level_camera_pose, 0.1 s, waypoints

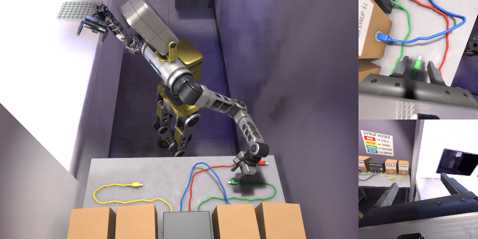R -458 855 1066, -13 7 -99, -92 -37 10, 110. L 281 1165 436, -37 90 -21, -13 17 98, 50. Base. Camera 1272, 1 84 55, 100 -1 0
R385714516487507401408463510110 L570791359463590479487517598050 B500500500

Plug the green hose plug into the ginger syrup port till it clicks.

L581800361460589479494520598050
